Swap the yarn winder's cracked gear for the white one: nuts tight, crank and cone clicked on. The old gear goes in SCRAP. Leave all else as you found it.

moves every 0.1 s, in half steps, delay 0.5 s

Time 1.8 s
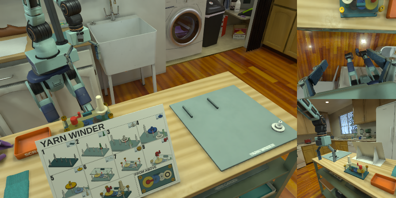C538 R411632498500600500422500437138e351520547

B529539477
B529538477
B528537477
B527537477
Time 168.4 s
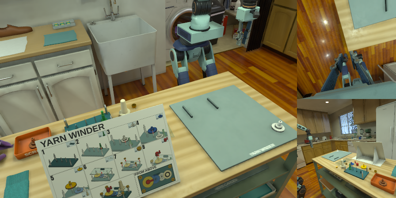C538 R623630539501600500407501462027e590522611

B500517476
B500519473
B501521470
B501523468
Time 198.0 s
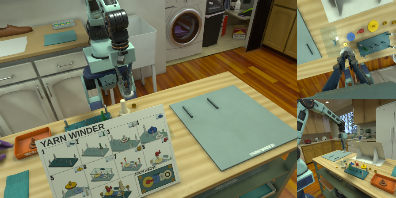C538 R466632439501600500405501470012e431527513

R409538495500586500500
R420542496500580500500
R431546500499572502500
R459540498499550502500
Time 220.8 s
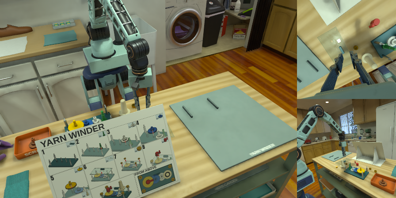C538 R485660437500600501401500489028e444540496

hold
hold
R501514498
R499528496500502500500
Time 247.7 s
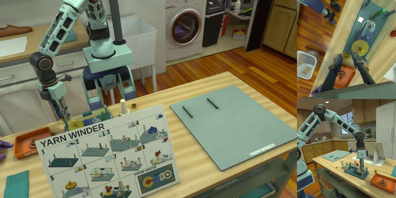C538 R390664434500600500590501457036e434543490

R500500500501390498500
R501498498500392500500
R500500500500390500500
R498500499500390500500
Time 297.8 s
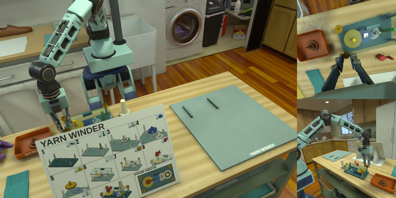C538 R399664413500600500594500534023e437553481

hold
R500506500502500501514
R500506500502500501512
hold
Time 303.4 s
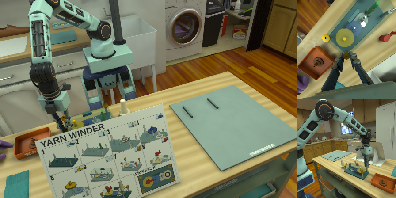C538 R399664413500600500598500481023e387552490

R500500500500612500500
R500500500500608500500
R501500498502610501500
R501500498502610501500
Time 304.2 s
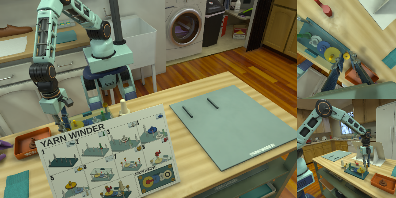C538 R399665413501600500472500404023e401547488

R500498500500610500500
R500498500500610500500
R498500499502610501500
R498500499502608501500
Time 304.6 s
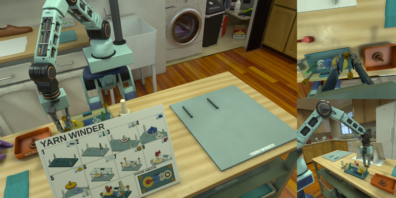C538 R399665413501600500409501458023e408546487

R498500499499610502500
R500500500499612502500
R500500500499610502500
R498500499500610500500
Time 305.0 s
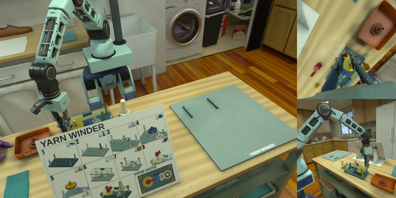C538 R399665413501600500408501539023e415546486

R498500499500610500500
R498500499502610501500
R498500499502610501500
R498500499501610502500
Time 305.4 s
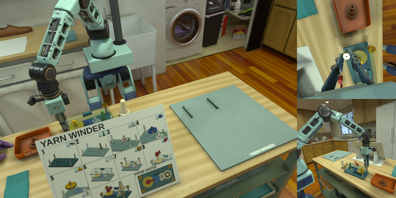C538 R399665413500600500467501594023e422548484

R498500499501608502500
R498498499500612500500
R498498499500612500500
R498498499500612500500
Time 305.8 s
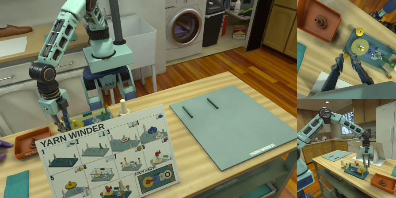C538 R399665413501600500548500588023e429550483

R500498500501602502500
R500498500501564502500
R500498500500522500500
R500498500500504500500
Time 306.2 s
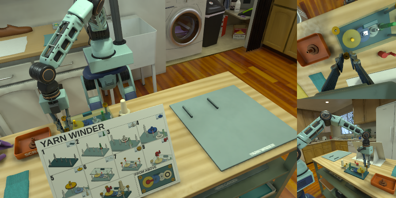C538 R399665413500600500597500523023e436553481

hold
hold
hold
hold
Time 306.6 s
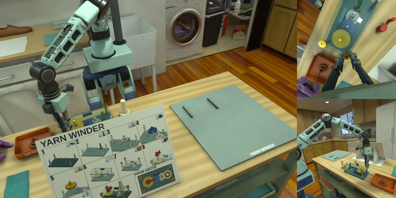C538 R399665413500600500594500465023e442557480

R500496500
hold
hold
R500496500500500500515
R500496500500500500512
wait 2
R502502501500474500500
R499502502500430500500
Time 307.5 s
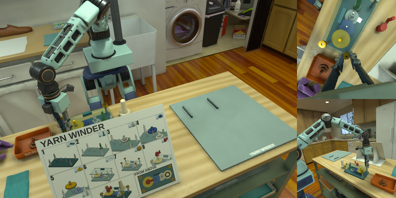C538 R399665413500600500593500464023e442557480

R498500501500402500500
R500500500500392500500
R502500499500388500500
R500500500500390500500
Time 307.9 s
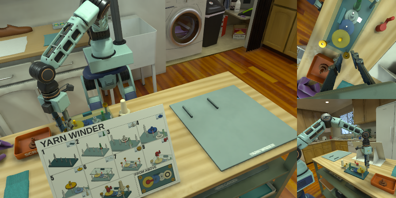C538 R399664413500600500594500467036e442557480

R500500500500390500500
R500500500500390500500
R500500500500390500500
R499500502501388498500
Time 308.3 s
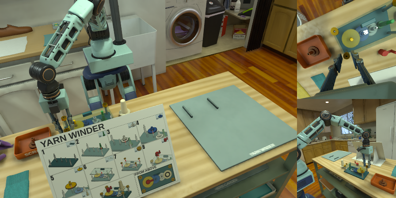C538 R399664413500600500592500539036e437553481

R500500500501390498500
R500498500500390500500
R500500500500388500500
R500500500500390500500
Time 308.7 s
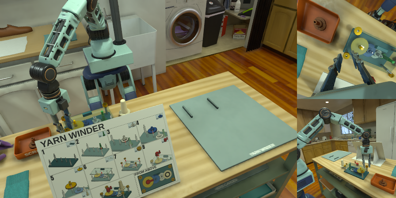C538 R399664413499600500533500594035e430550483

R500500500501390498500
R500500500501392498500
R500500500500390500500
R500500500500392500500
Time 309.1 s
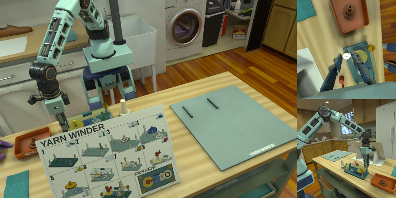C538 R399664413500600500452500588036e423548484

R502500501500388500500
R500500500500388500500
R500500500500390500500
R498500499501388498500
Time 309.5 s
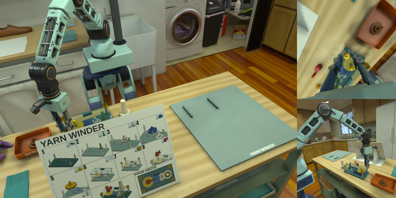C538 R399664413500600500403500523036e416547485

R498500499501390498500
R500500500500392500500
R502500501500388500500
R499500502500390500500
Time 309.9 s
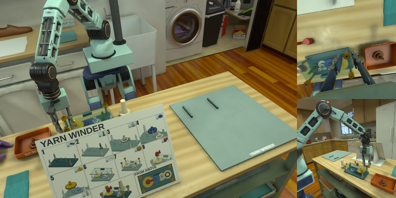C538 R400664413500600500418500443036e409546487

R498500499500390500500
R500500500500390500500
R502500501500392500500
R502502501501390498500
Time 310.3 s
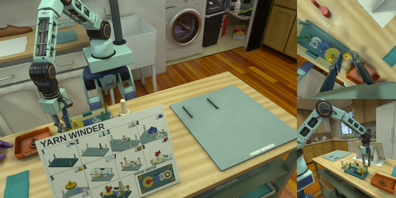C538 R400664413500600501488501401035e402547488

R500500500501390498500
R498500499500390500500
R500500500498414499500
R500500500498458499500
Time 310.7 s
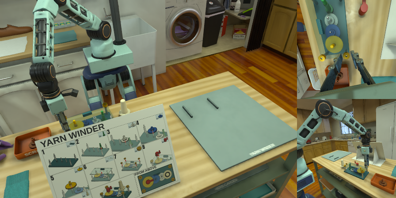C538 R399664413499600501565501424036e395549488

R500500500500490500500
hold
hold
hold
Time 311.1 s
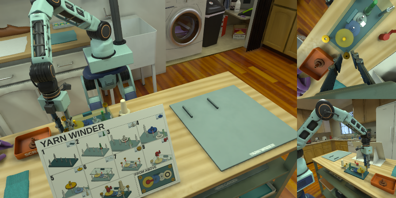C538 R399664414499600500600501495036e388552489

hold
R500502500
hold
hold
hold
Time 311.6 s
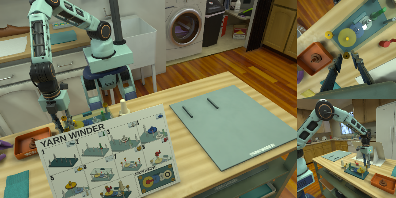C538 R399664413499600500600501505036e386552490

R500500500500500500481
hold
hold
hold
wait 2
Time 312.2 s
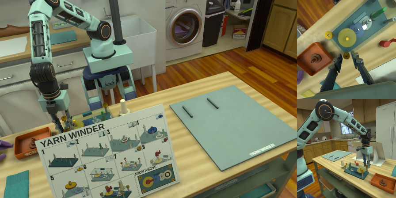C538 R399664413500600500600500505036e386552489

R500500500500524500490
R499500502500570500500e513494498
R499500502500600500500
R500500500500608500500
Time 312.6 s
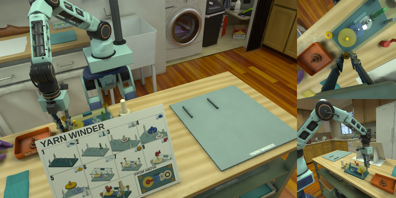C538 R399664413499600500600501505024e386552489

R500500500500610500500
R500502500500608500500
R499502502500610500500
R499502502500610500500
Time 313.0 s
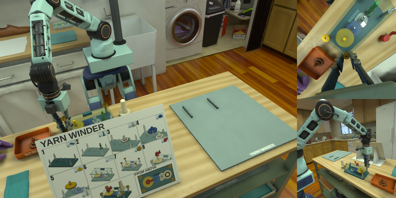C538 R399664413500600500598500481024e388552489

R501502502500612500500
R501502502502612501500
R502500501502612501500
R502500501502610501500
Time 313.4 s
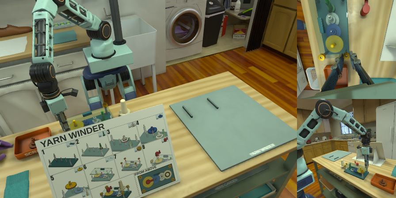C538 R399665413500600500552500415024e394549488

R502500501502610501500
R502500501500608500500
R500500500500608500500
R500500500502610501500
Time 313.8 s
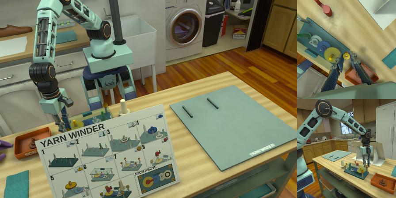C538 R399665413501600500471500404024e402547488

R500500500502610501500
R500500500500612500500
R500500500500610500500
R500500500500612500500
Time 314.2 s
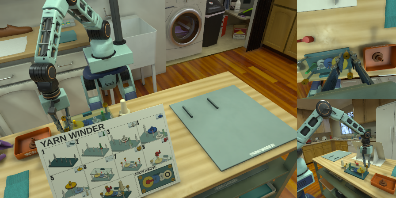C538 R399665413500600500410500457024e409546487

R500500500500610500500
R500500500499610502500
R500500500499610502500
R500500500500610500500
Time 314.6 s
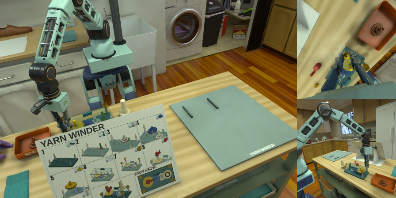C538 R399665413501600500407500538024e416547485

R500500500500612500500
R500500500502612501500
R500500500502612501500
R500500500502612501500
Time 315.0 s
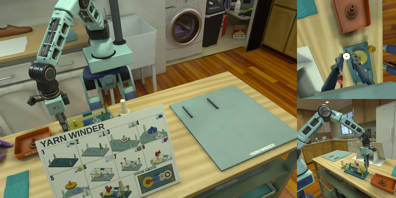C538 R399665413500600500466501594024e423548484

R500500500500610500500
R499500502500610500500
R499500502502610501500
R500500500502610501500
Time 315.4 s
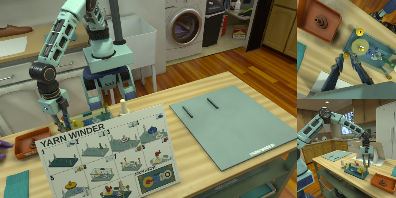C538 R399665413500600500547500588024e430550483

R501500498499588502500
R500500500499544502500
hold
hold
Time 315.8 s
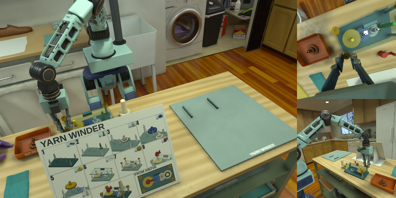C538 R399665414500600500597500524024e437553481

R500500500500500500515
R500500500500500500514
hold
hold
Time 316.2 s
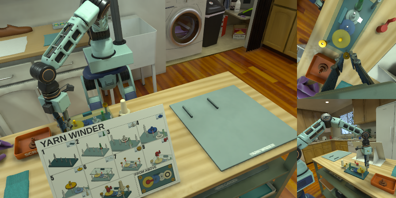C538 R399665414500600500594500465024e442557480

R500496500500496500500
R500478500500472500500
R506458500500446500504
R528454511500420500500
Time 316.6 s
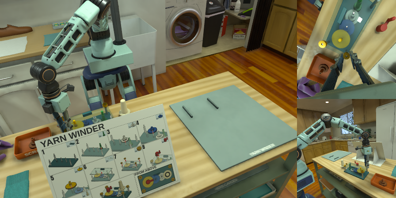C538 R399665414500600500594500465031e442557480

R554462521500404500500
R569476527502400501500
R573488528502398501500
R577496528501396498500
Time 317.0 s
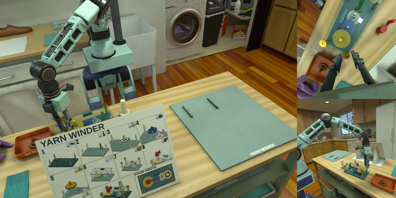C538 R399663414499600500596501473038e442555481

R578498526501398498500
R580500526500398500500
R581500529500398500500
R581500531502398501500
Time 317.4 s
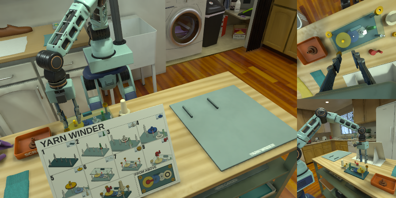C538 R409655417499600500592501539042e442546489

R579502530502398501500
R581504531501396498500
R577502530501398498500
R573506528502400501500
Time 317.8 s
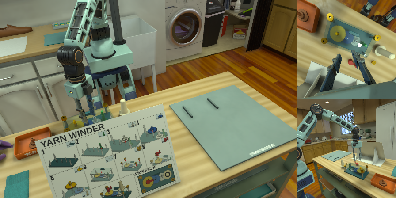C538 R427654423500600499537501593042e443539497

R573512527502400501500
R572526526501398498500
R564542524501398498500
R553560518501398498500
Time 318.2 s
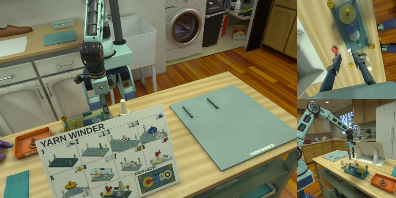C538 R444655430500600499460501592042e443535503

R538568512501404498500
R517556505501428498500
R508542502500452500500
R502524501500478500500
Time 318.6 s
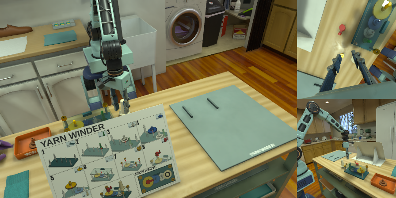C538 R460657436500600500408500538042e444534504

R502512501
hold
hold
hold
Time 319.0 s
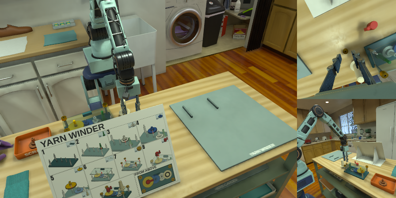C538 R469671438500600500405500470042e444540497

R501516496
R504530495
R504530495
R501522498
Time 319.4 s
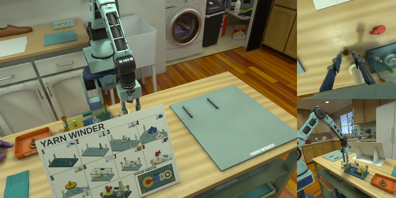C538 R469674439500600500408500461042e445541495

R500512500
hold
hold
R500500500500500500474
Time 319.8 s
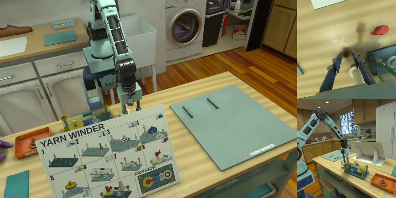C538 R470678438500600501408500461042e445543493

hold
hold
hold
hold
hold
